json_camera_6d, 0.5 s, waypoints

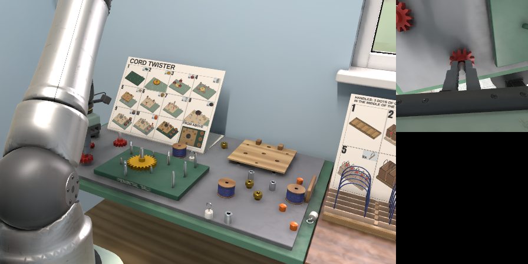R -350 53 1086, -5 92 38, 80 26 -53, 11. Base. Camera 539, 5 -93 -38
{"arm": {"position": [-0.350, 0.053, 1.086], "rotation": [0.593, -0.277, 0.756, 0.804, 0.262, -0.534], "gripper": 0.011}, "base": [0.000, 0.000, 0.000]}

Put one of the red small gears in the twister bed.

{"arm": {"position": [-0.268, 0.022, 1.056], "rotation": [0.446, -0.316, 0.837, 0.893, 0.213, -0.396], "gripper": 0.000}, "base": [0.000, 0.000, 0.000]}
